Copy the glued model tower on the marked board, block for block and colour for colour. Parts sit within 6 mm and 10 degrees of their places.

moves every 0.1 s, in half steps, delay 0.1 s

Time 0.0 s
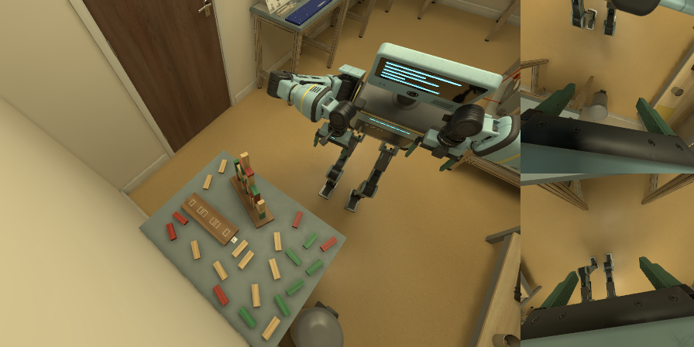C559 R563706397499600500415499553110e512666453 L641685368501600501585500447110e707653336

hold
R500496500 L500496500e494506494
R500488500e496514491 L500488500e484514486
R500476500e496518483 L501476502e476512482
R500464500e497506485 L499466503e473504484
R500454500498500501500e501492487 L498454501e474494488
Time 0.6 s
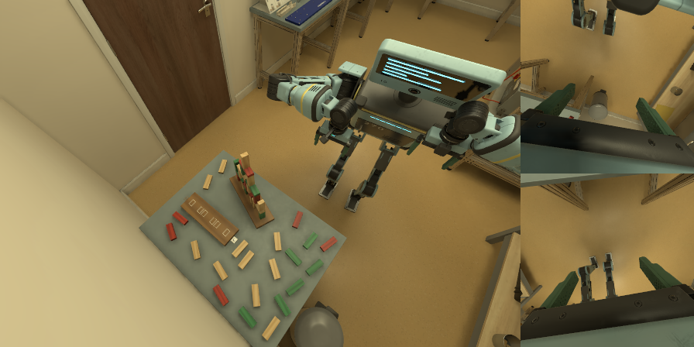C559 R562701397499600500415500553110e511667451 L641680369501600500585500447110e702655333

R501450502e503486486 L500448500498500501500e474490493
R502452499e505482490 L501454502e481484496
R502462499e505480492 L501464502e487482499
R500468500e503480498 L500468500e490482499
R498468501e503480498 L500468500e494478502
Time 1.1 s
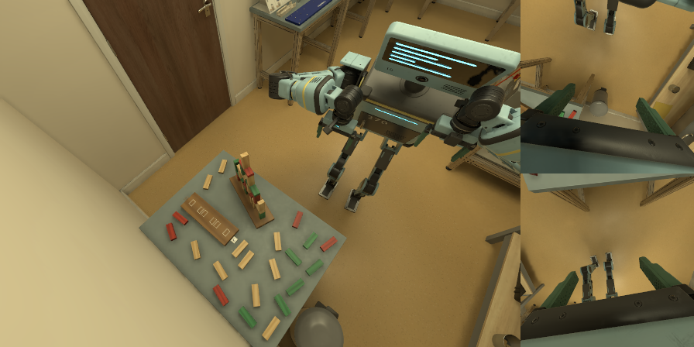C559 R563689397499600499415500553110e512662449 L641668369500600500585500447110e698650332

R500468500e503478498 L500468500e499472503
R501462502498500501500e504472500 L501462502e503464505
R501460502e506468501 L501460502e504460507
R501458502e507468500 L501460502e505458508
R500456500e508466502 L500458500e506458510
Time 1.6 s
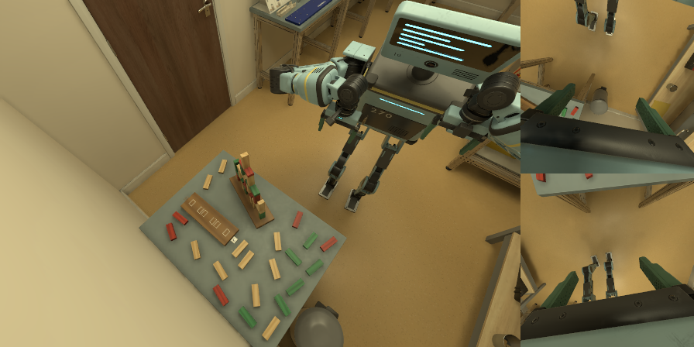C559 R563680398498600498415500553110e513657449 L641659369500600499585500447110e698643333

R500460500e508468502 L500460500498500501500e506460510
R500466500e508470505 L500464500e506464510
R500466500e509470506 L501466502e506464510
R500462500498500501500e512466507 L501462502e509462513
R500458500e513464509 L500458500e510458515
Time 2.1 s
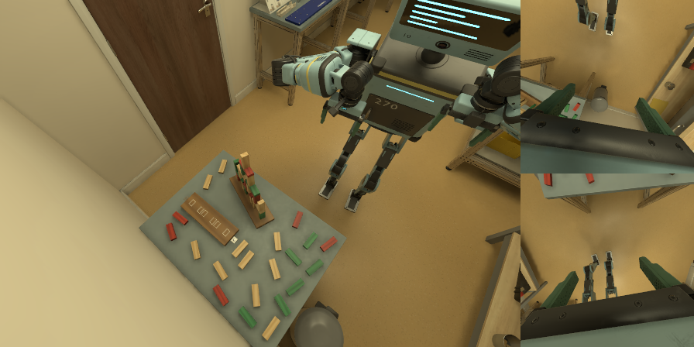C559 R563669398499600498415500553110e516648449 L642648369500600499585500447110e700632336

R501464502e514466510 L500464500e511462517
R500468500e516470511 L500468500e512464519
R499472498502500499500e519470514 L498472497e514464522
R498484497e519478514 L498482494502498499500e516472521
R498500497503500498500e513498506 L498498494503498498500e509490511
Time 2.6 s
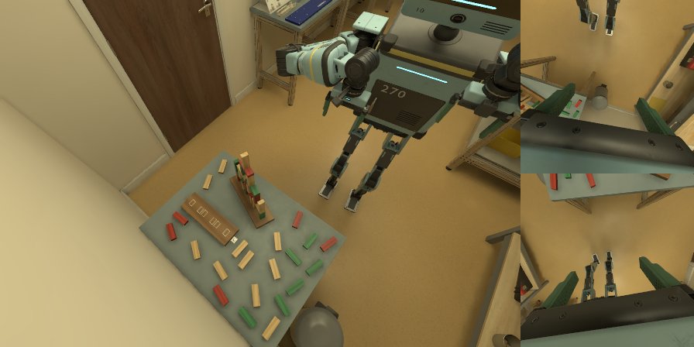C559 R563659398499600498415500553110e520639452 L641639369500600499585500447110e703621341

R499508498e505510497
L498504497
R500494500
hold
R501496502500500500460 L502496503
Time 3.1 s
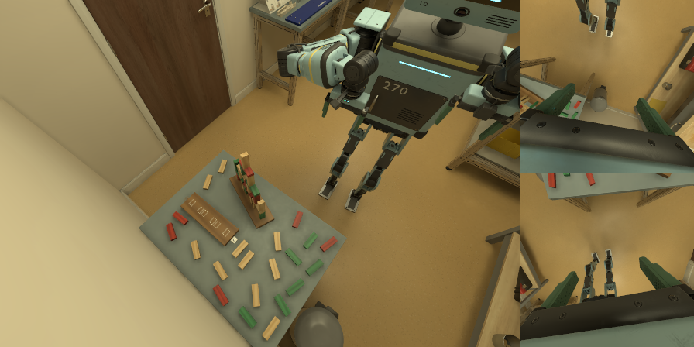C559 R562661397500600500415500553110e521639453 L641640368501600501585500448110e704621342

R502478499500500500460e501476502
R502448499500500500460e505444504
R500426500498500501460e508422509
R501422502500500500467e512418511
R500436500500500500500e512430511
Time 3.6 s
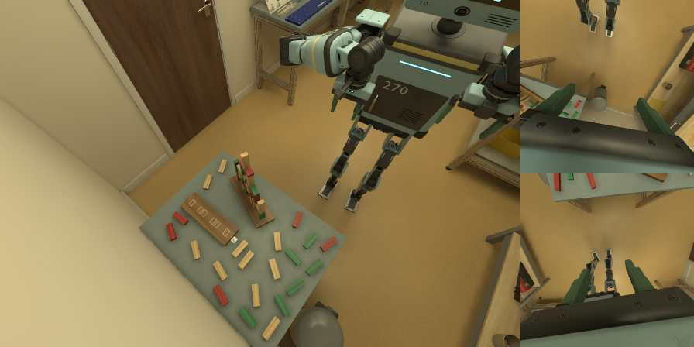C559 R563647397500600500415500553049e523625454 L641640368501600500585500448110e704620342

R500452500e512444511
R500472500e507466507
R500486500
hold
hold
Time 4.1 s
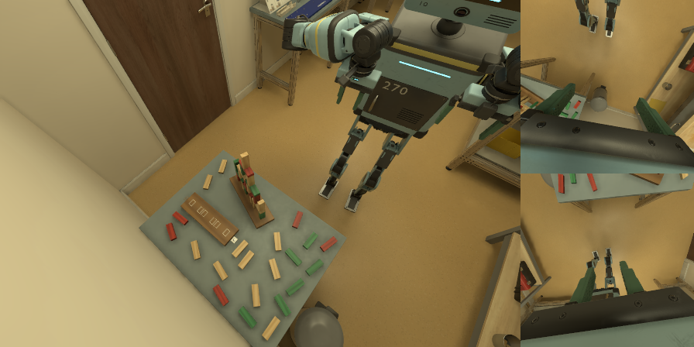C559 R563641397500600500415500553044e524617456 L641640368501600501585500448110e704621342

hold
B502499500
B506496499
B513492497
B520487496
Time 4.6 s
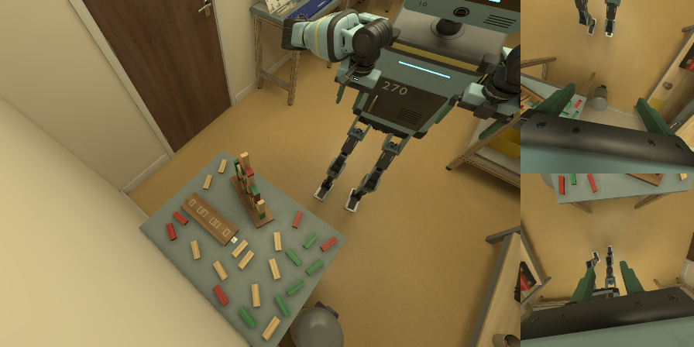C559 R562640397499600500415499553044e523617456 L640639368500600500585500447110e702621341

B527483495
B533480494
B538477493
B542473492
B547470491
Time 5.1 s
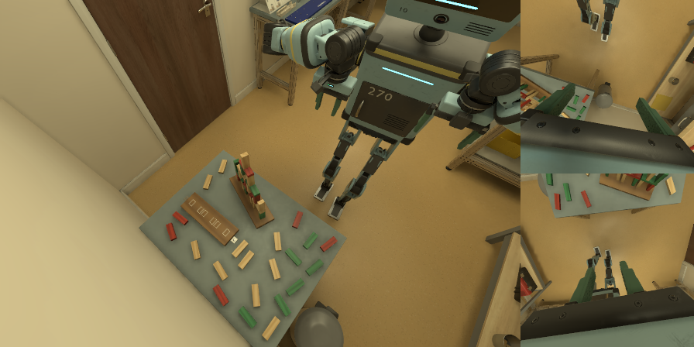C559 R542640390499600500417500555044e507617450 L619639359500600500584500446110e684621332

R496500500 B551468490
B554466489
B557464489
B559463489
B560462489
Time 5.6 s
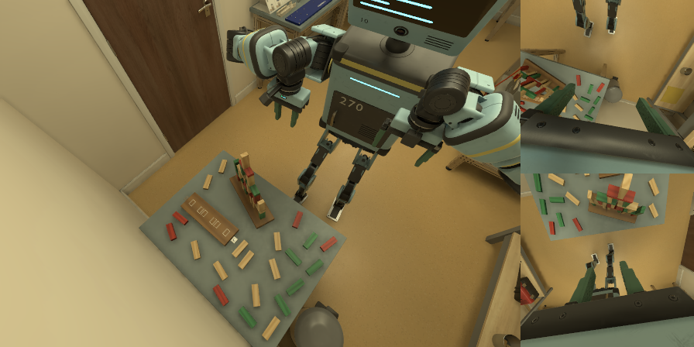C559 R508640380499600500419500558044e477617442 L584639346500600500582500442110e649621317

B560461488
B560462488
B559463489
B557464489
B554465490
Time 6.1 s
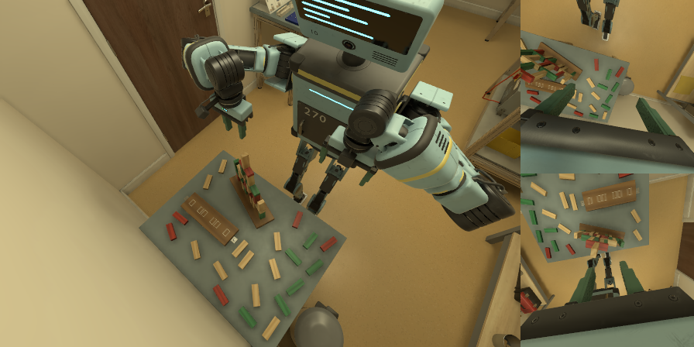C559 R470640370500600500421500562044e441617433 L544639332501600500579500439110e608620301

B551467490
B548470491
B544473491
B538476493
B533479494
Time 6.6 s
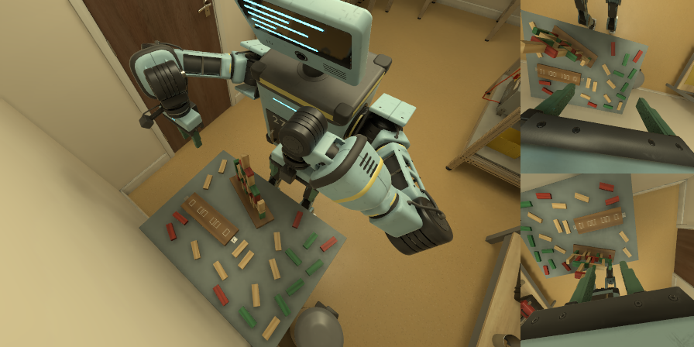C559 R438640363500600500424500565044e411617427 L511640323501600500577500436110e573620289

B527483495
B521487496
B515491497
B508495498
hold
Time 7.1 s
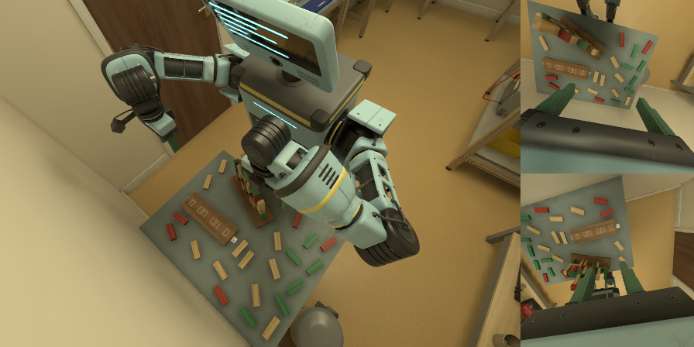C559 R424640360500600500425500566044e396617424 L496640319501600500576500435110e555620283

hold
L526516485507504493460e533502496
L547538465516508485460e566506491
L563562450522510479460e587510492
L573580444524512475460e589514495
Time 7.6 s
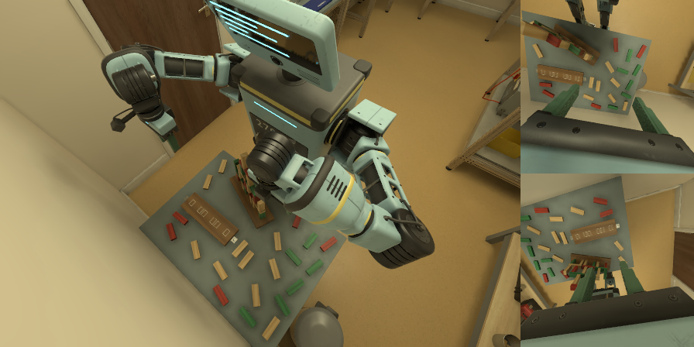C559 R424640360500600500425500566044e396617425 L503645315508599508573499432089e561621282

L575590447525510477462e582508502
L570598450522510479500e566516503
L564602455518510479500e548536498
L556608457514508481500e533552496
L551614460513506482500e526556495
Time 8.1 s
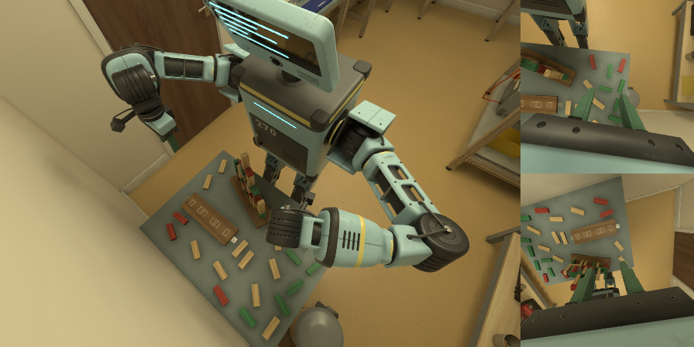C559 R424640360499600500425500566044e396617424 L522671301530592527566500425044e581626282

L548612464512506485500e519552497
L546618468512506485500e509550496
L541620471510506486500
L535618473509508487500
L534622476509506487500
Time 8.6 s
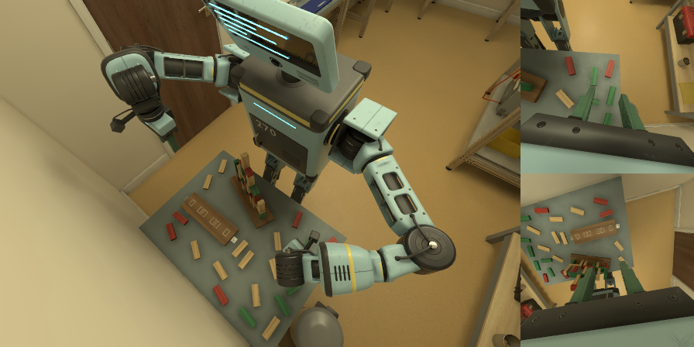C559 R424640360499600500425500566044e395617424 L534703292544583535562500422044e585641281

L529624479509506487500
L526622481507506488500e463548498
L517606486506504491500
L512584492505504492500
L508560497
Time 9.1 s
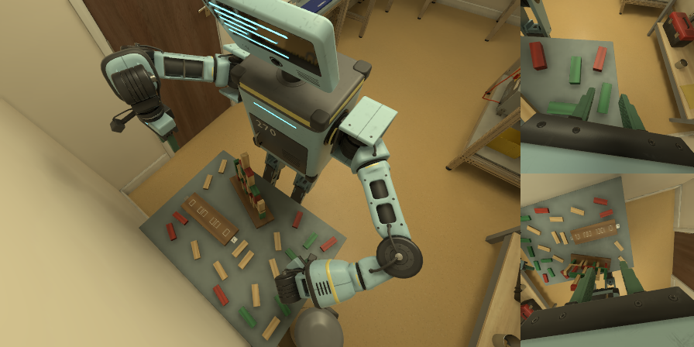C559 R424640360499600500425500566044e396617424 L540736287555574539558500419044e575657280

L503538498
L502518499
L500506500500500500500
hold
hold
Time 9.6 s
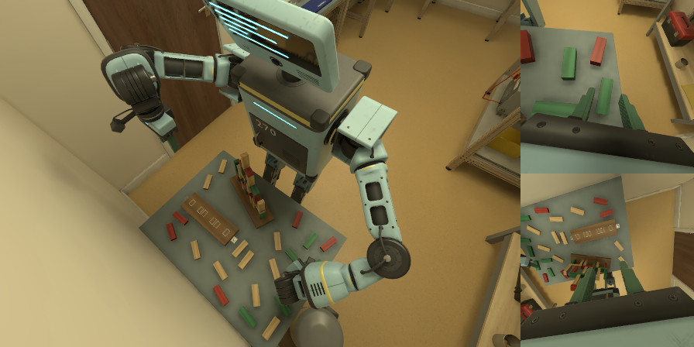C559 R424640360499600500425500566044e396617424 L541741287555574539558500418044e574660281

hold
hold
hold
L499500498
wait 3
L496514500
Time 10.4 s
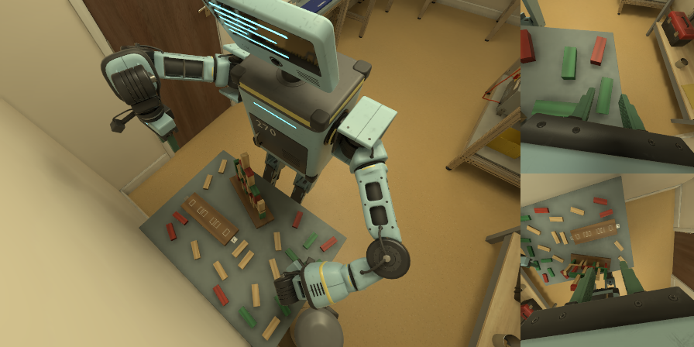C559 R424640360499600500425500566044e396617424 L541741286555574539558500419044e574660281

L493530500501498502500
L496532500
L497524499
L500516500
L500510500
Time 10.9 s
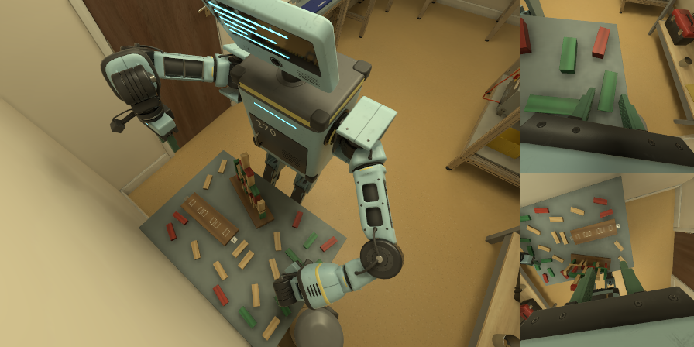C559 R424640360499600500425500566044e396617424 L540748287554574540559501419044e571664281

L500504500
L500502500
L500500500498500501471
hold
hold
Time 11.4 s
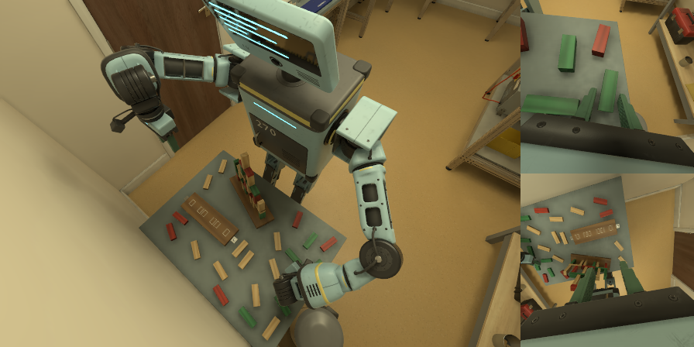C559 R424640360499600500425500566044e396617424 L540748286554574540559500419031e571664281

hold
hold
hold
L500472500
L496442500500494500500
L478430502494472506500
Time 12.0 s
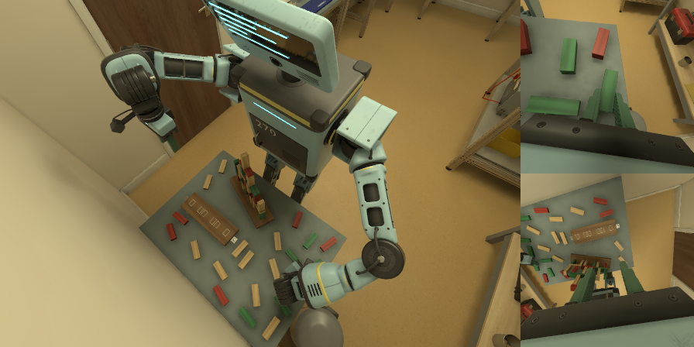C559 R424640360499600500425500566044e396617424 L540744286554575540559500419024e572663281

L457436506489446512500e539462498
L434448509481424515500e540466500
L415460512475412513500e537476502
L404472517473408510500e528484503
L398476515472408508500e517484501
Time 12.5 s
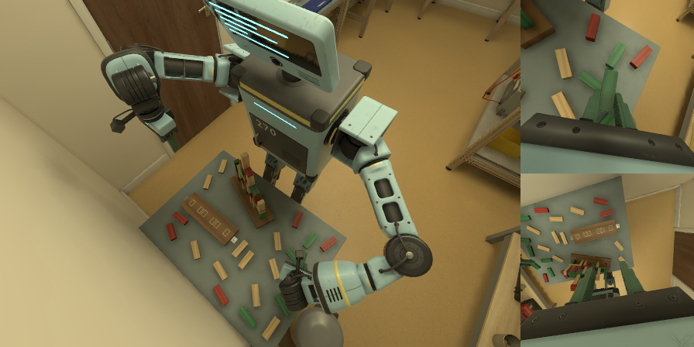C559 R424640360500600500425500566044e396617424 L524730289518586548595498468024e582654281

L404482517472414504500e502484499
L414488517474422500500e486488497
L418488517476426496500e470486493
L422492519478428492500e452486492
L426494521481430489500e438488492
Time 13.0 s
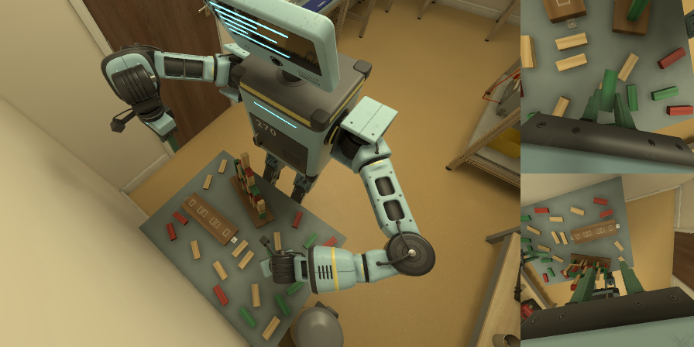C559 R424640360499600500425500566044e396617424 L500726294489596527590498543024e580650280

L426490521482430487500e423484495
L429496526483428485500
L426492529484424482500
L424494534488420477500
L422494541491414475500
